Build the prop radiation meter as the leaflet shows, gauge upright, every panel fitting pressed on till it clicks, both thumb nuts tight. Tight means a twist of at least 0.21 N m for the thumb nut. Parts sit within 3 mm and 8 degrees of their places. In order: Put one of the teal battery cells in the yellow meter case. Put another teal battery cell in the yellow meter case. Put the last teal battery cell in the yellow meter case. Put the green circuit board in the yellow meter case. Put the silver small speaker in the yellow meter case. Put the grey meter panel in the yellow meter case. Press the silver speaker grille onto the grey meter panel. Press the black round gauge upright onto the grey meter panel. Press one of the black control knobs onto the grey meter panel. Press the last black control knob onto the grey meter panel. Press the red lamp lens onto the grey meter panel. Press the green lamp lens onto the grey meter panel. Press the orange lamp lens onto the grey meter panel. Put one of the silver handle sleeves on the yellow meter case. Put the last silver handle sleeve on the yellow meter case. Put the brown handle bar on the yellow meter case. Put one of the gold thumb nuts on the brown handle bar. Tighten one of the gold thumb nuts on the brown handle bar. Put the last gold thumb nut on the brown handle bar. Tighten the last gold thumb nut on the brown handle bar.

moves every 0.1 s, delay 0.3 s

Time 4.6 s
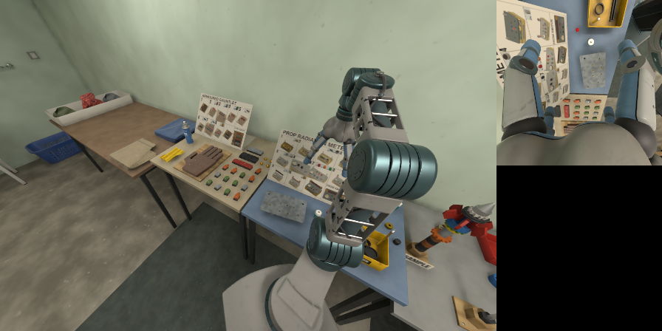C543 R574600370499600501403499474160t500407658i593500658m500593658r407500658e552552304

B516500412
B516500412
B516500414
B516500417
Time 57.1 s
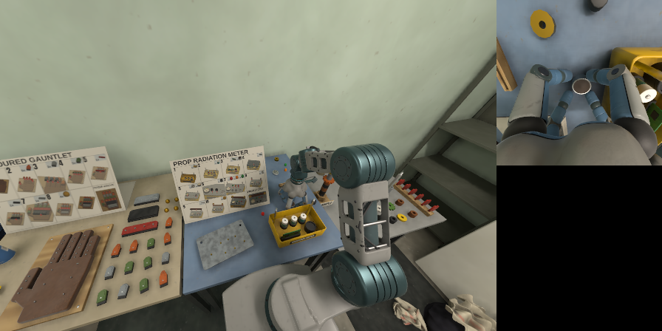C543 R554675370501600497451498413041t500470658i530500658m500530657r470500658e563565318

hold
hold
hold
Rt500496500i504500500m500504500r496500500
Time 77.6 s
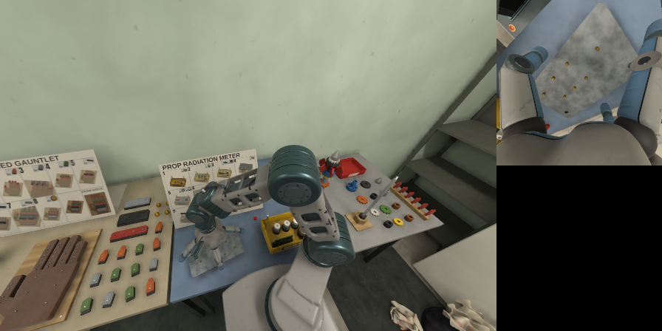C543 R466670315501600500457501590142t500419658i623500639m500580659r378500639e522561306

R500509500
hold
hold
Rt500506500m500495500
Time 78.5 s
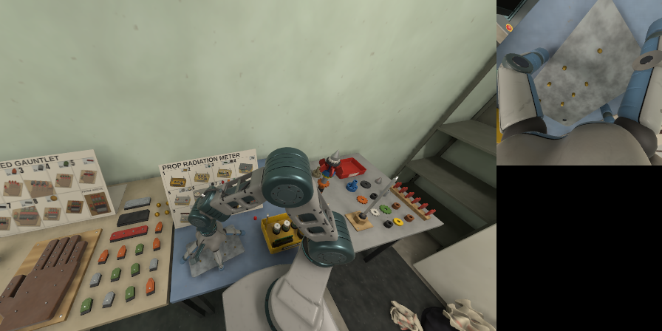C543 R466674315500600500457500590137t500423657i624500638m500579657r376500638e519563306

Rt500506500m500495500
Rt500503501
Rt500508501i496500504m500486501r504500504
Rt500514500i493500506m500477501r507500506
Rt500516500m500474501
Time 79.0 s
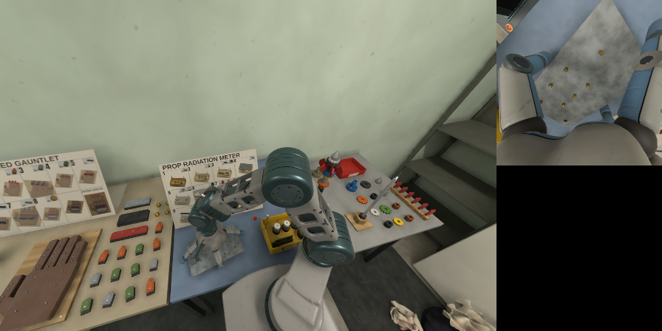C543 R466674315500600500457500590126t500429657i624500638m500574657r376500638e519563306

Rt500517500i493500505m500473500r507500505
Ri493500505r507500505
Ri493500505r507500505
Ri493500505r507500505
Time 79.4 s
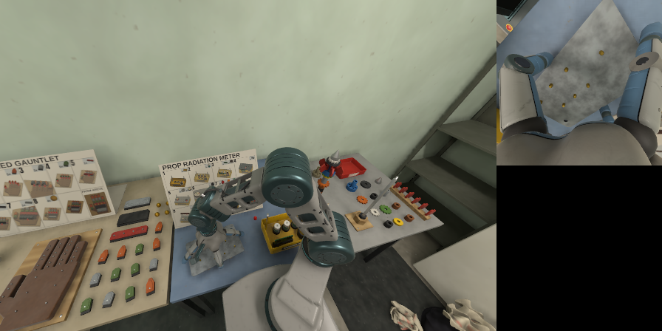C543 R466674315500600500457500590124t500431657i618500643m500573657r382500643e519563306

Ri493500505r507500505
R500500500
R500491500
R502480501i493500505r507500505
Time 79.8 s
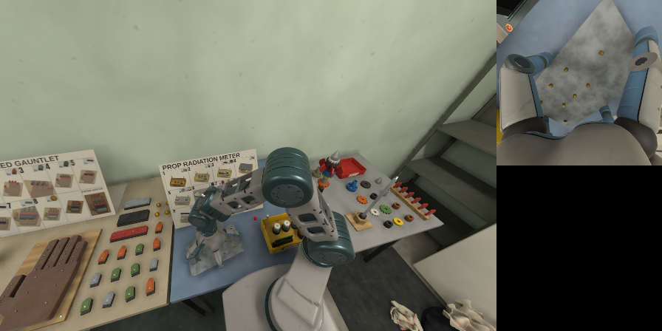C543 R466674315500600500457500590123t500431657i614500646m500573657r387500647e519563306

R506470502
R512464505500501500500
R518461508500502500500r506500504
R527462510500503499500r505500503
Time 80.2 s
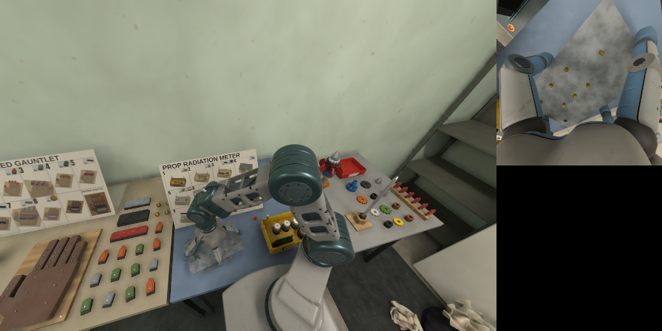C543 R467667316500600500457500590124t500431657i614500647m500573657r388500648e523561306

R534465511500503499500
R541471514500503499500
R546477517500503499500r507500505
R548483519500503499500
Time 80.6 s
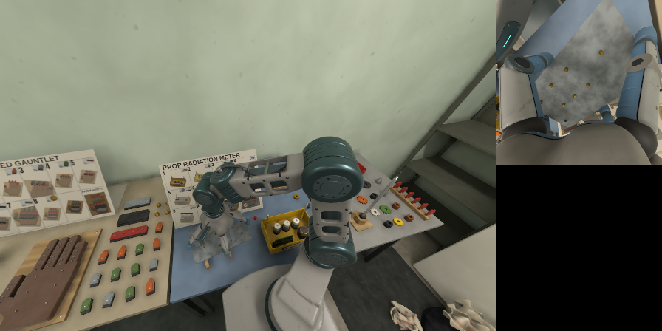C543 R476649319500600500460500591123t500431657i614500647m500573657r388500648e537555304

R549487519500503499500
R550491519500504499500r503500502
R551496519500504499500
R552501519500504499500
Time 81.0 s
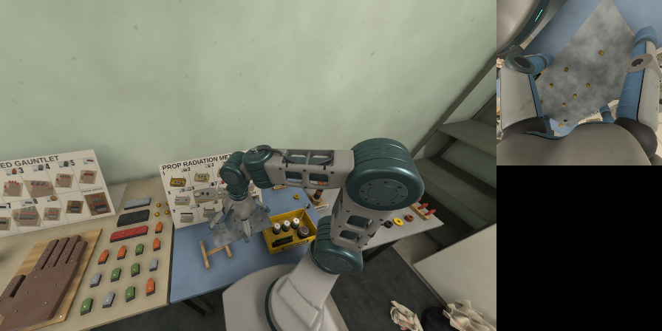C543 R494638326500600500463500593124t500431657i614500647m500573657r388500648e555552298

R551504519500504499500
R551508518500503499500
R550513517500503499500
R547515516501503499500
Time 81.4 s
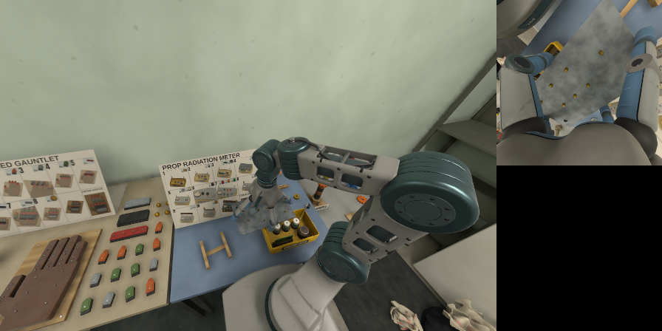C543 R513634333499600500468500595123t500431657i614500647m500573657r387500647e567552289

R541515514501502499500
R533513510500502499500
R524511507
R514509504
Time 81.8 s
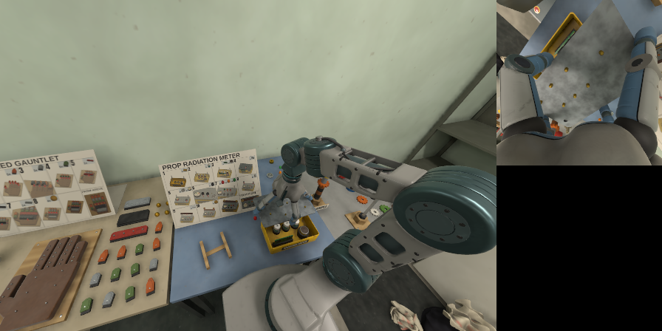C543 R536637341500600500472500596123t500431657i614500647m500573657r387500647e571552282

R506507502
hold
hold
hold
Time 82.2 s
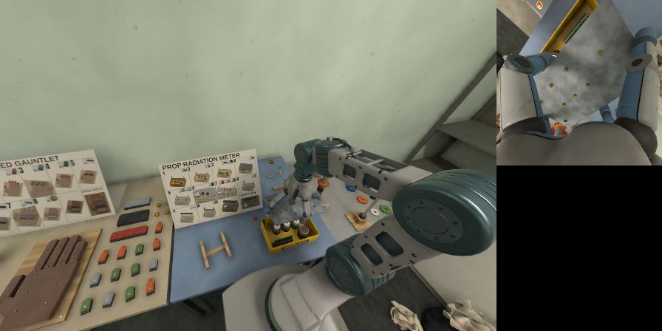C543 R545640343500600499473501596123t500431657i614500647m500573657r387500647e570552281

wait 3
R499505496
R499507491
R498508486
R497509483
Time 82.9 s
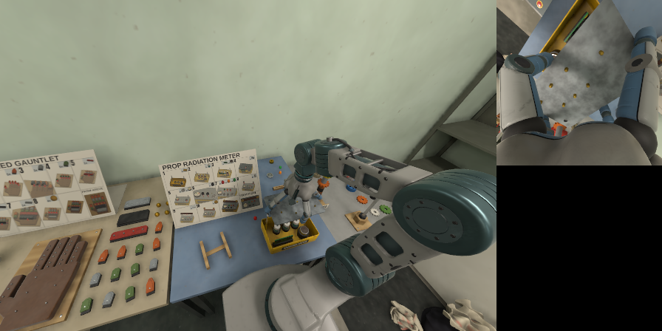C543 R545640343500600500474500596123t500431657i614500647m500573657r387500647e570552281

R497509483500500501500
R498509484
R498508488
R498508491
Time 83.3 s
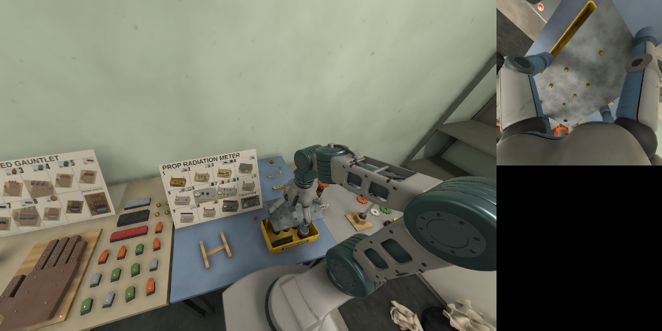C543 R544642337500600500474500596123t500431657i614500647m500573657r387500647e572552277

hold
R500506498
R500508500
R500512500
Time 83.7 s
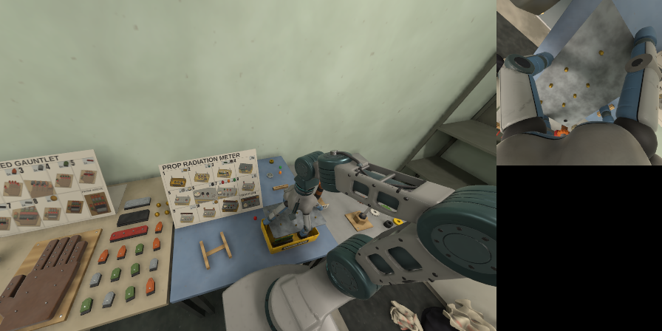C543 R543643332500600500474500596123t500431657i614500647m500573657r387500647e574552273

R500514500
R500513499
R500509499
hold
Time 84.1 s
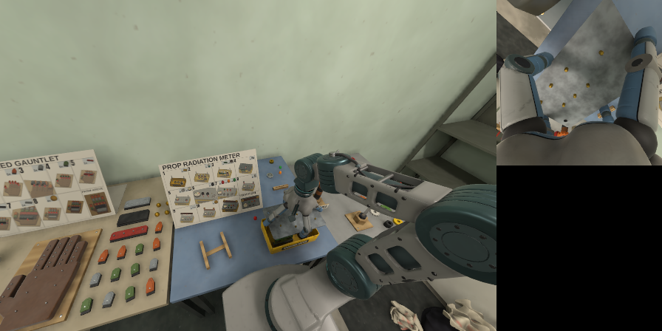C543 R544645332500600500474500596123t500431657i614500647m500573657r387500647e574552273

R501505500500500500500
hold
hold
R500510499
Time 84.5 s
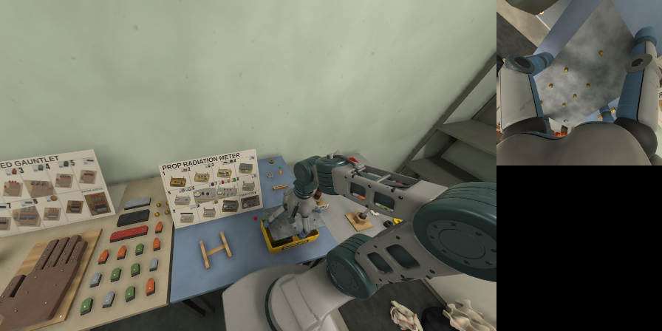C543 R544647332500600500473500596123t500431657i614500647m500573657r387500647e574552274

R499516499
R499522499
R500526499e491499510
R500530500e488499512
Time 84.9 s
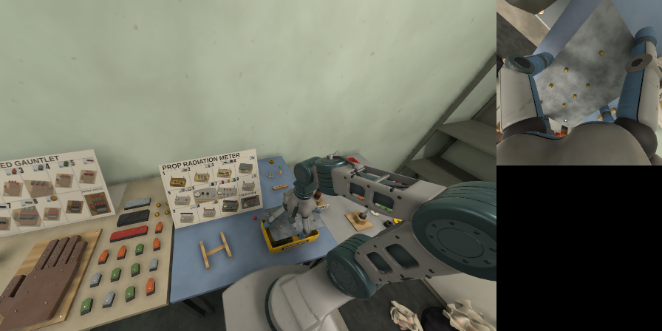C543 R544648332500600500473500596123t500431657i614500647m500573657r387500647e574552275

R500529500i495500503e489501513
R499526501e492502512
R499523500
R500518500
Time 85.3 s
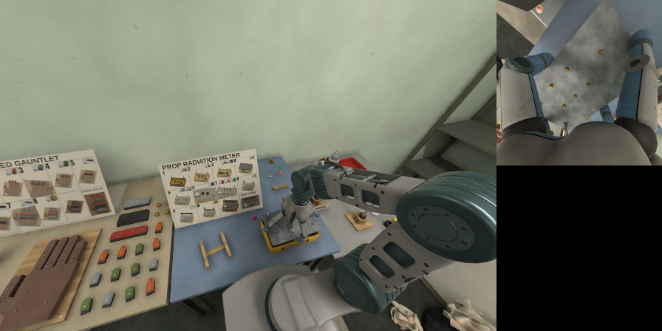C543 R544657333500600500473500596123t500431657i610500649m500573657r384500645e570552279

R500514500i494500504
hold
hold
Ri495500503
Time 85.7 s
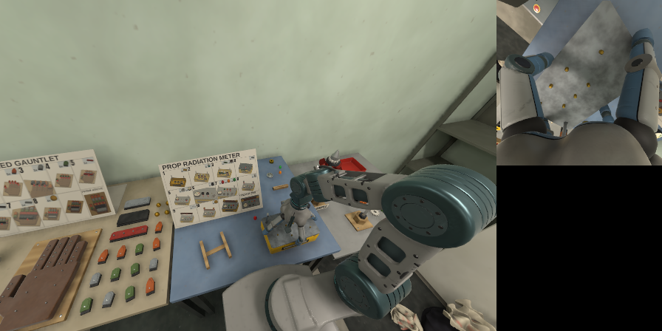C543 R543663333499600500473500596123t500431657i611500648m500573657r385500646e568552284

hold
hold
R500510499t500508500i498500502m500486501r503500502
Rt500501500i499500501m500501500r499500500
R499509499t500498500i499500501m500502500
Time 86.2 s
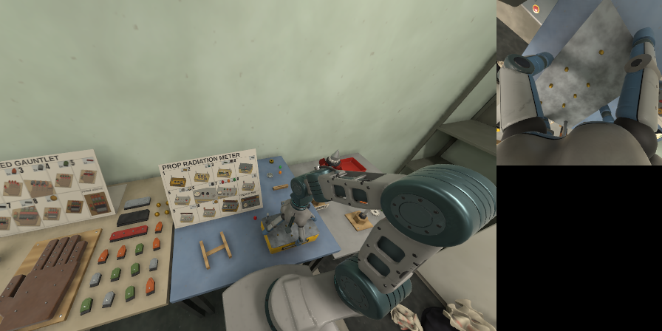C543 R543664333498600500473500596124t500430657i612500648m500573657r385500646e568552284

Rt500496500m500504500r499500500
Rt500489500i502500499m500508500r498500498
R500505500t500490500i505500496m500508500r494500495
Rt500494500m500503500
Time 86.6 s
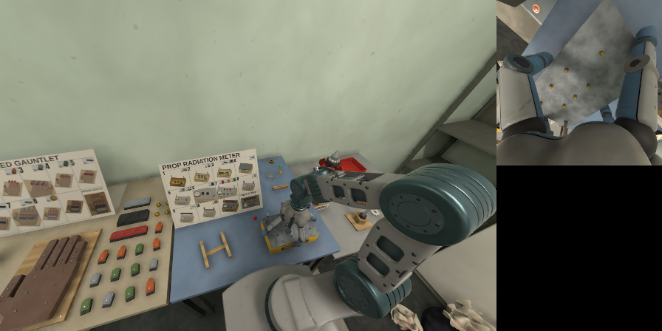C543 R543664332499600500473500596128t500429657i615500646m500576657r385500646e567552284

Ri507500494m500499500r494500495
Ri506500495
R500504500
R500503500r498500498
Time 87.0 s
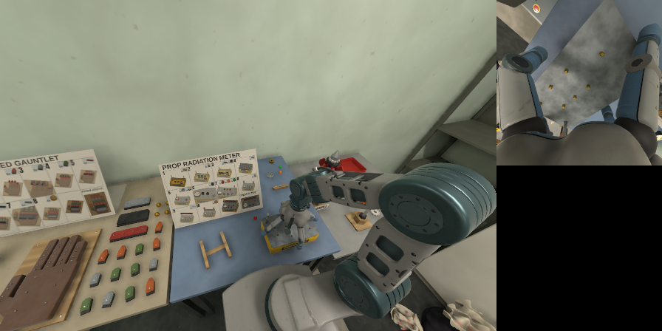C543 R543665332499600500473500596145t500419657i618500644m500583657r380500642e567552284

R501502500i501500499r499500499
R501501500
R500499500
R500496500
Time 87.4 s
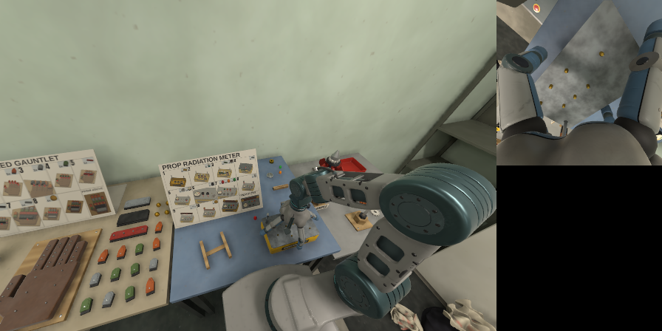C543 R543664332500600500473500596143t500419657i623500639m500581657r377500639e567552284

R500493500
R500493500
R500495500
R500499501
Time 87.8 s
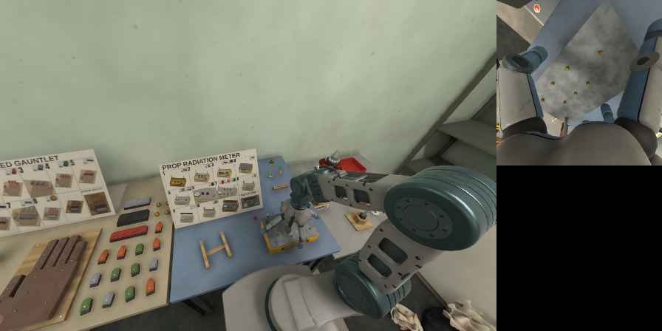C543 R543662332500600500473500596143t500419657i624500638m500581657r376500638e568552282

hold
hold
hold
Ri499500501r501500501
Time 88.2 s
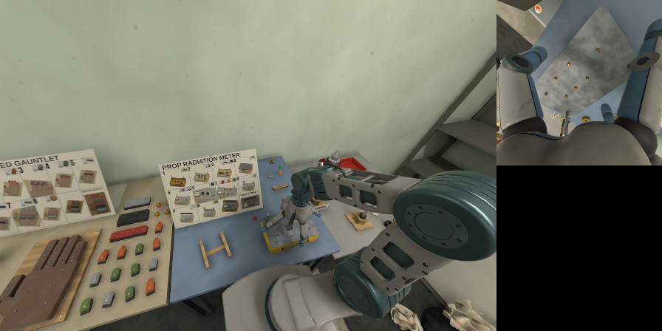C543 R544657332500600500473500596143t500419657i624500638m500581657r376500638e570552279

Rt500496501i492500507m500504501r508500507
Rt500492501i481500514m500508501r519500514
Rt500491500i474500516m500511500r526500516
Rt500492500i477500513r523500513
hold
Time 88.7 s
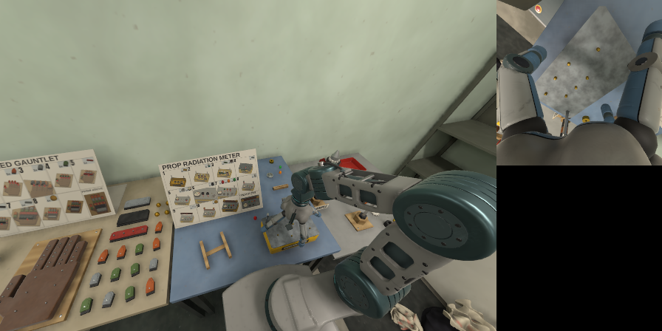C543 R544657332500600500473500596148t500416658i620500642m500583658r380500642e570552280

Rt500498500m500502500
hold
hold
R499503500t500512500i487500500m500488500r513500500
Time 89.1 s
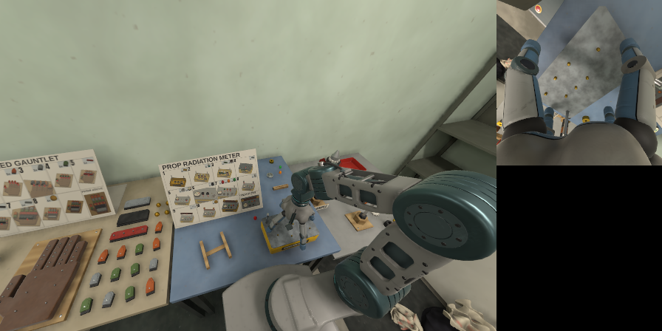C543 R544657332500600500473500596160t500406658i595500657m500593657r405500657e570552280

R499501500
R499499500t500510499m500489499r511500499
R500497500t500509499i490500499m500490499r510500499
R500491500t500511500i489500500m500489500r511500500
R500485500t500512500i489500500m500488500r512500500
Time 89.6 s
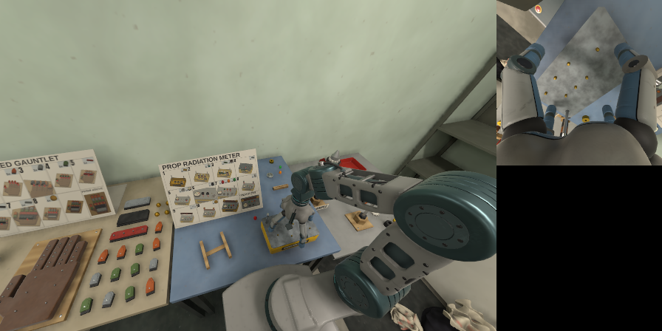C543 R543657332500600500473500596150t500416658i585500658m500585658r415500658e570552279

R500475500t500512500i488500500m500488500r512500500
R500470503500499500500t500511500i489500500m500488500r512500500
R498477520500497500500t500511500i489500500m500488500r512500500
R496489538500494500500t500512500i489500500m500488500r512500500
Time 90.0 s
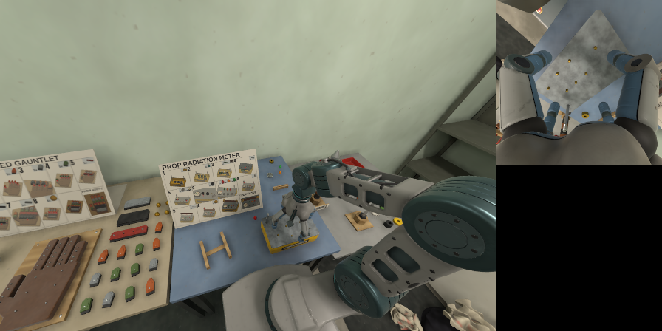C543 R543651332500600500473500596125t500429658i573500658m500572658r428500658e571551276

R494503551499492499500t500512500i488500500m500488500r512500500
R493512553500491499500t500512500i488500500m500488500r512500500
R493518554501491500500t500512500i488500500m500488500r512500500
R494520554501491500500t500513500i488500500m500488500r512500500
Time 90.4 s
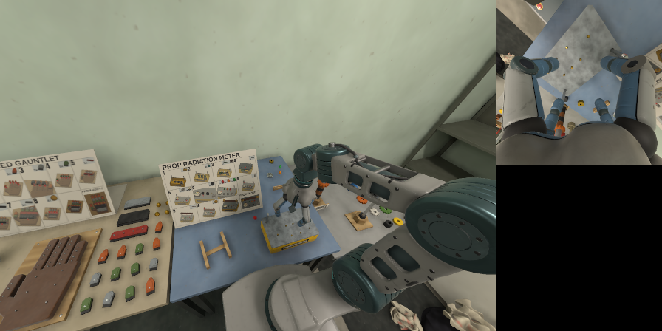C543 R543639340499600501469499595096t500443658i560500658m500558658r442500658e571551278

R494522554501490499500t500506500i487500500m500488500r512500500e484516550
R494524554501490499500t500506500i494500500m500494500r505500500
R494525552501490500500i494500500m500495500r505500500
R492525554501490500500t500504499i496500499m500496499r504500499
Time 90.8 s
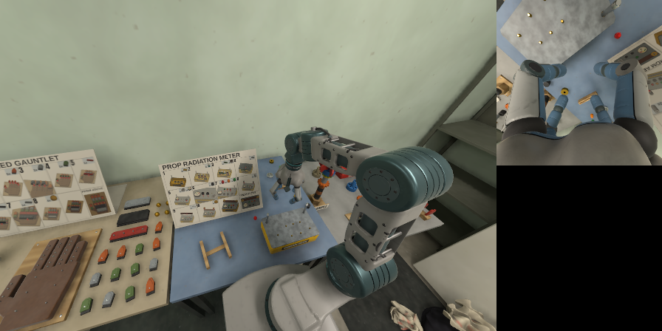C543 R540643363499600499457500590066t500459658i546500658m500544658r456500658e563554300

R492525555501491500500t500507498i490500497m500490497r510500497
R494524554502491500500t500499500i498500500m500499500r501500500
R494524554502491500500t500498501
R493524552501491500500i503500501
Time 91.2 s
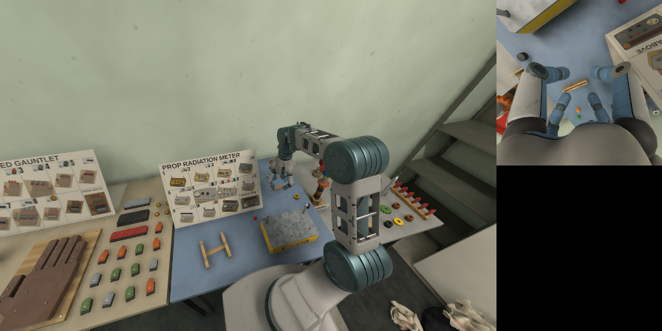C543 R538651385500600499444501583053t500465658i537500658m500536658r464500657e557562321

R493522546501493499500t500499500
R494519539502494499500
R495515530502496500500
R497513522501497500500
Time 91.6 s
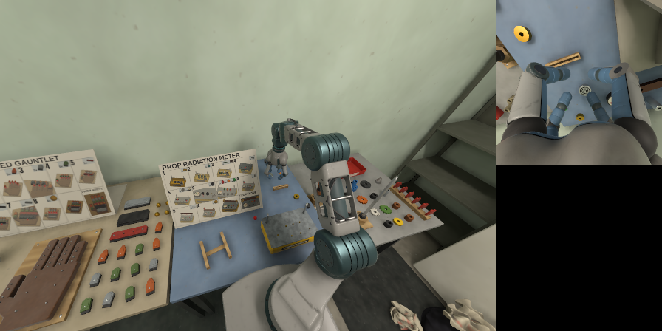C543 R535659407500600499434501575051t500465658i534500657m500534657r465500657e551573341

R499510512
hold
hold
hold
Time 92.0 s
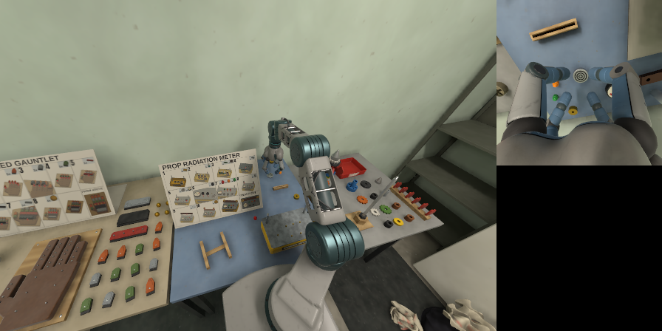C543 R533664421500600499429501570051t500465657i535500657m500535657r465500657e547581353

R499505500
hold
hold
hold
